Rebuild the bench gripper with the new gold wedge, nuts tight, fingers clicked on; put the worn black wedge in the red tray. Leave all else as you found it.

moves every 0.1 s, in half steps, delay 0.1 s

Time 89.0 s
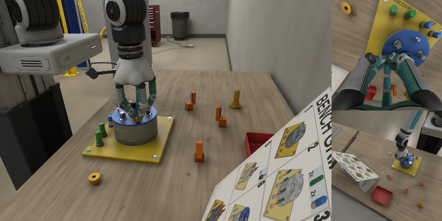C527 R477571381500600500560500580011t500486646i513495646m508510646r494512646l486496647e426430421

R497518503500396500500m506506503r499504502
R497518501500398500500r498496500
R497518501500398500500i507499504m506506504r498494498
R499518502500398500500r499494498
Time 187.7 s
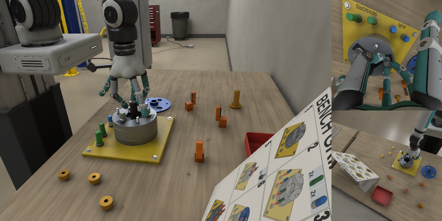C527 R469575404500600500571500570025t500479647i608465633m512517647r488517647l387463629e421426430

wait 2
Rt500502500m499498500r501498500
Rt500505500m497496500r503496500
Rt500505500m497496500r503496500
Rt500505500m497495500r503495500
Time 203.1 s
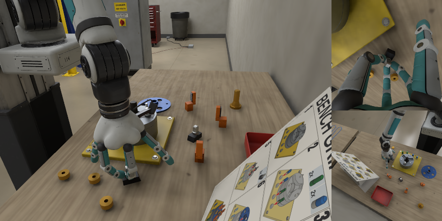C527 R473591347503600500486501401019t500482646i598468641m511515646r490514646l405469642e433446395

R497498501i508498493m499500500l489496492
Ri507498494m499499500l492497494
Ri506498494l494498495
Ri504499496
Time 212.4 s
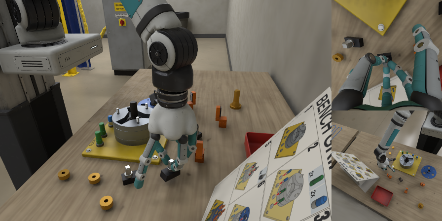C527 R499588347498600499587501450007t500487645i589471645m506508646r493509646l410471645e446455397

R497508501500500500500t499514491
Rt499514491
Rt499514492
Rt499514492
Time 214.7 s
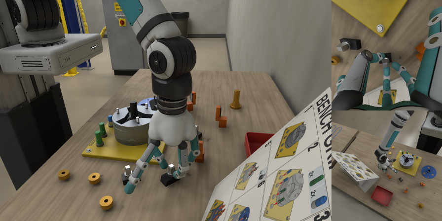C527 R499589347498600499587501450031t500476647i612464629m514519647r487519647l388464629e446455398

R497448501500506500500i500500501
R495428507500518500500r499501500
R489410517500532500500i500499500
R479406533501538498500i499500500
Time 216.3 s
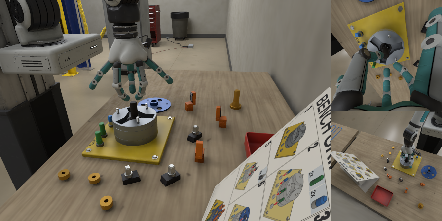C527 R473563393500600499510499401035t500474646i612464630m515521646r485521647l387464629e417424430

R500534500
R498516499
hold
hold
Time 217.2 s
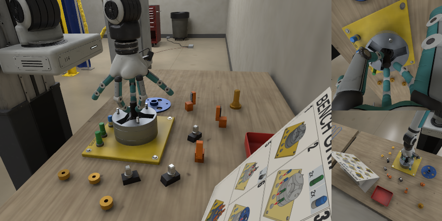C527 R472571393500600500507500400032t500476646i613463629m514520646r485520647l387464629e422427427

Rt500505500m497496500r503495500
Rt500505500m497496500r503495500
Rt500505500m497496500r504495500
Rt500499500m497496500r504495500
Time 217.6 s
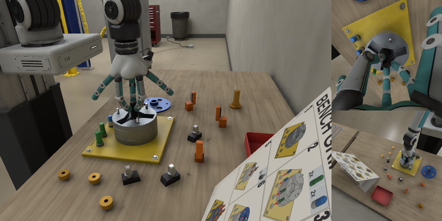C527 R472571393500600500507500400020t500482647i613463629m511515647r489515647l387464629e422427427

Rt500501499m499499499r501499499
Rt500509495i498501502m496494496r505494495l501500501
Rt500518490i494502505m492489492r509489491l503501503
Rt500522486m489485488r512485488l506502505
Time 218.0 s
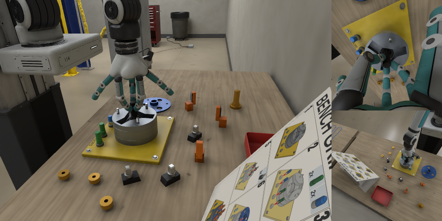C527 R472571393500600500507500400016t500484646i612464630m510513646r491512647l388464629e422427427

R498496499t500521487i494502505m489485489r511485489l506502505
R498492499t500520488i494502505l506502505
R498488499i494502505l506502505
R497480501t500519488i494502504r511484489l506502504
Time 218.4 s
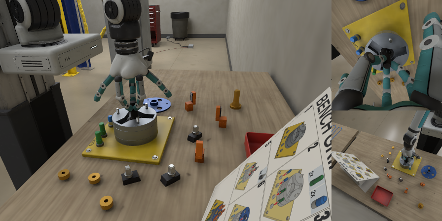C527 R472570393500600500507500400014t500485646i604466636m509513646r491512646l394466635e421426427

R497472501i494502504l506502504
R498464499i493502504l506502504
R498464499i493502504l507502504
R498476499i494502504l507502504
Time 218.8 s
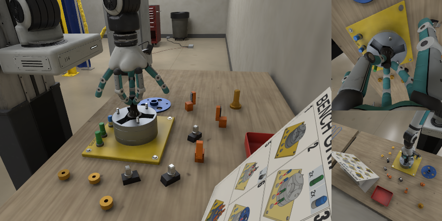C527 R472564393500600500507500400014t500485646i597469641m509513646r491512646l402468640e416424431

Ri495502503l507502504
hold
Ri499500500l504501502
R498494499i499500500
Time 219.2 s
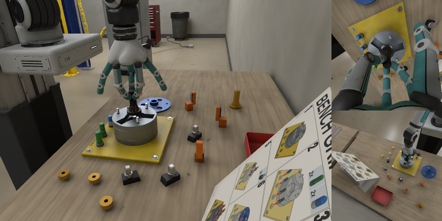C527 R472563393500600500507500400014t500485646i591471645m509513646r491512646l409470644e416424431

R503474499
R510456495i498501501
R541462483
R576482469
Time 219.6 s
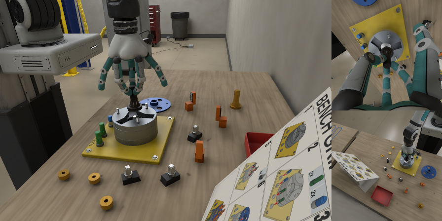C527 R474558393500600500507500400014t500485646i590471645m509513646r491512646l410471645e413423433

R593494463
R596498461
R594498461
R591498462
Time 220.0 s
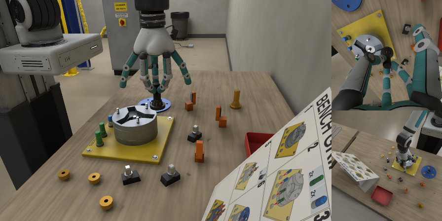C527 R496555384499600500507500400014t500485646i589471645m509513646r491512646l410471645e430430424

R591498462
R593498463
R593498463
R593496463
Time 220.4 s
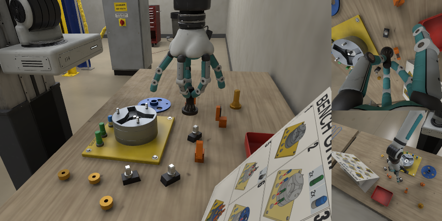C527 R517556376499600500507500400014t500485646i589471645m509513646r491512646l410471645e444441418

R593496463
R593498465
R588500465
R586502466
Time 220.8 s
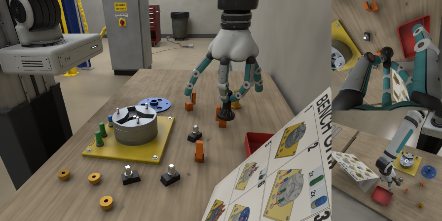C527 R536556369499600500507500400014t500485646i589471645m509513646r491512646l410471645e454452413

R576518469
R566538474
R550554481
R528562489
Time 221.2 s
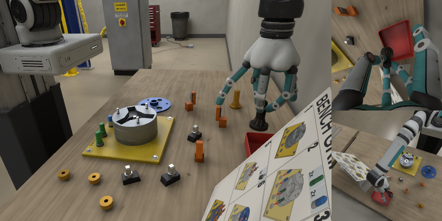C527 R553561362499600500507500400014t500485646i589471645m510513646r491512646l410471645e466473408

R508548495
R501520498
hold
hold
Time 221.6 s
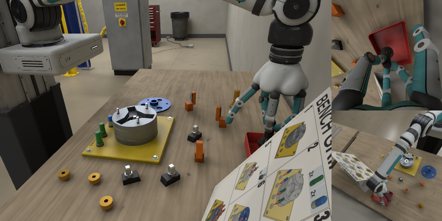C527 R558571360499600500507500400014t500485646i589471645m510513646r491512646l410471645e470484406

hold
hold
R497520501
R496544500
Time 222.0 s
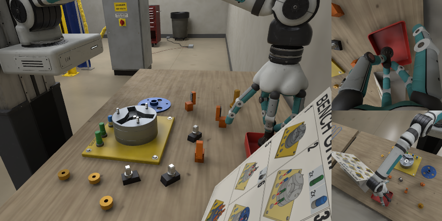C527 R558573360500600500507500400014t500485646i589471645m510513646r491512646l410471645e470484406

R496548500
R498536499
R497524501
R497514501
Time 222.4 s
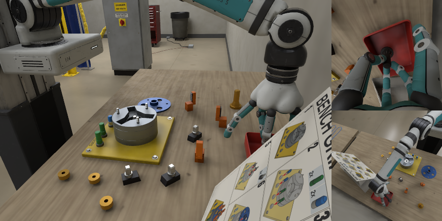C527 R557582360500600500507500400014t500485646i589471645m510513646r491512646l410471645e471489405

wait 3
R497500501t500510495m494492495r506492495
Rt500499500m500499500r500499500
Rm500501500r500501500
Rm500501500r500501500
R497502501t500500499m500501499r500501499
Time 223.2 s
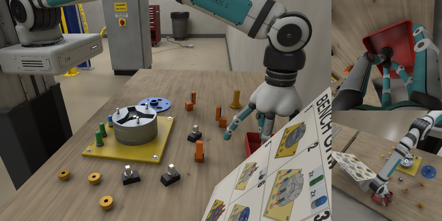C527 R558583360500600500507500400017t500483647i589471645m510514647r490512647l410471645e471490405

Rt500499499m501501499r499501499
Rt500495500i502499499m503504500r497504500l498500499
Rt500490500i512496493m506508500r494509500l489496494
Rt500492500i516495490m504506500r495507500l484495491
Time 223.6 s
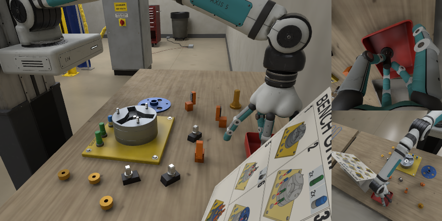C527 R558583360500600500507500400021t500481646i589471645m511515646r489514646l410471645e471490405

Rt500496500i516495489m502503500l485495490
Rt500499501i512496491l488496491
Ri508497493l492497493
Ri506498495l494498495
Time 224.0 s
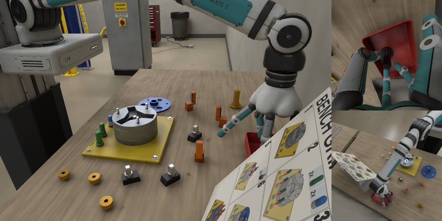C527 R558583360500600500507500400036t500474646i608465633m515521646r484521646l392465633e471490405

hold
hold
R497488501
R497474501
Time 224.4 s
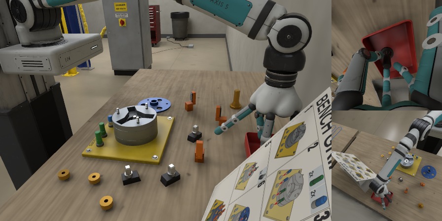C527 R558583360500600500507500400036t500474647i613464629m515521646r484521646l388463629e471489405

R497458501
R496452509
R500460545
R502476584
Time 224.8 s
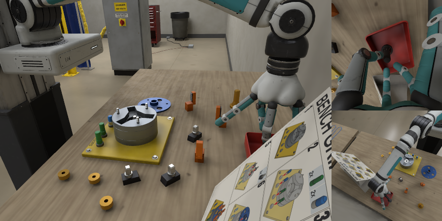C527 R557576361500600500507500400036t500474647i613464629m515521646r484521646l388463630e470485406

R503488604
R505494607
R505498605
R503498604
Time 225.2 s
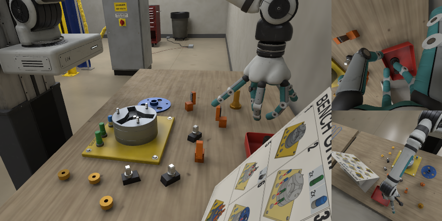C527 R559573382500600499507499400036t500474647i613464629m515521646r484521646l388463630e470473416

R503498604
R503496604
R505498605
R505498605
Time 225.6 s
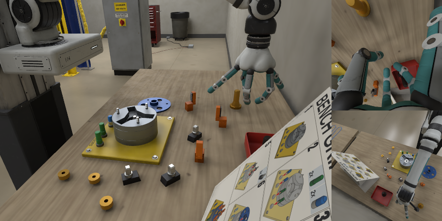C527 R560573405500600499507499400036t500474647i613464629m515521646r484521646l388463630e470466427

R503498604
R503498599
R502506584
R502514563
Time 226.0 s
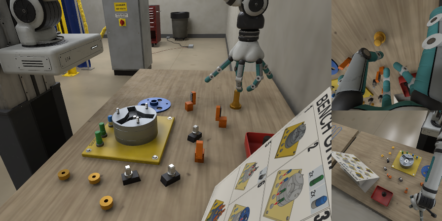C527 R562573431500600499507499400036t500474647i613464629m515521646r484521646l388463630e471464440

R500510534
R499502513
R497500503
hold
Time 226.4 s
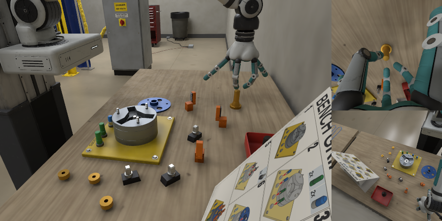C527 R562575438500600499507499400036t500474647i613464629m515521646r484521646l388463630e471465442

R498498499
hold
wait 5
R496496499
hold
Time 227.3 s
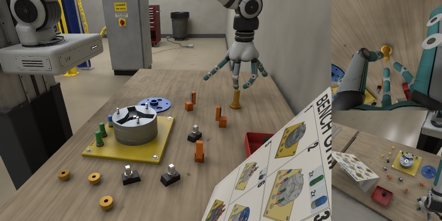C527 R562575439500600500507500400036t500474647i613464629m515521646r484521646l388463630e471465442

hold
hold
R495516496
R491534495
R493534495
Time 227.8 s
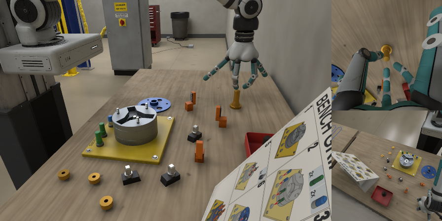C527 R562577438500600500507500400036t500474647i613464629m515521646r484521646l388463630e472466442

R497524497
R498514499
R498510499
hold
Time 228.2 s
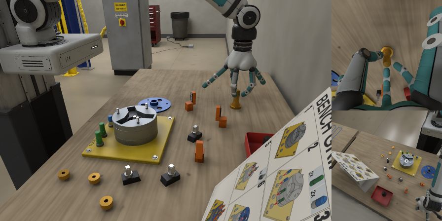C527 R561583438500600500507500400036t500474647i613464629m515521646r484521646l388463630e473468442

hold
hold
Rt500504500m499498501r502498501
Rt500506500m498497501r503497501
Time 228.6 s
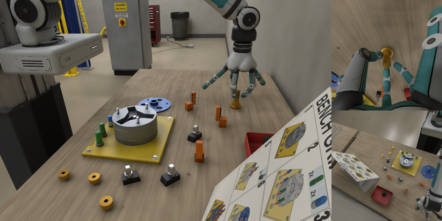C527 R561584438500600500507500400035t500474647i613464629m515521646r484521647l388463630e473469442

Rm497496500r503496500
Rt500506500m496495500r504495500
Rt500506500m496495500r504495500
Rt500506500m497496500r503495500
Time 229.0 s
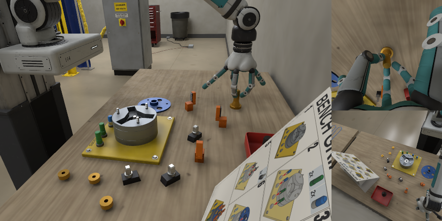C527 R561584438500600500507500400022t500482647i613464629m511516647r488516647l388463630e473469442

Rt500506499m496495499r504494499
Rt500500499m499499499r504494499
Rt500505498m498496498r503496498
Rt500513493i496501504m493491494r506491494l502501502
Rt500518490i494502505m491488492r508489491l506502505
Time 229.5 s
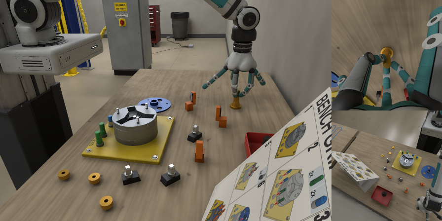C527 R561584438500600500507500400017t500483647i613464629m510514647r491513648l388463630e473469442

Ri494502505l507503506
R496494499i494502505m492488492r508489492l506502505
R496490499i494502505l506502505
R499484497i494502505l506502505
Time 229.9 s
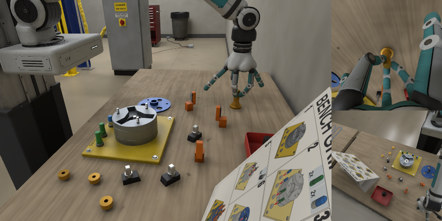C527 R561583438500600500507500400015t500485647i606466635m509513647r491512647l395466636e473468442

R499478497i494502504l506502504
R498472499i495502504l503501502
R498468499t500517490i496501503m492487492r508488492l502500501
R498472499t500519488i496501502m491485490r510486490l503501502
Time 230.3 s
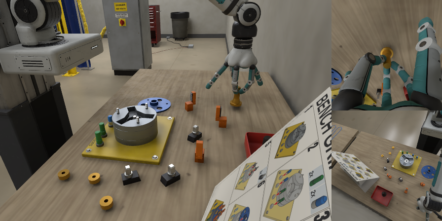C527 R561580438500600500507500400015t500485647i599468640m509513647r491512647l401468640e472467442

Rt500521487i501500499m490484489r511485489l504501502
Rt500522486i502499499m489483488r511484488
Ri498501501l503501501
Ri497501502l503501502
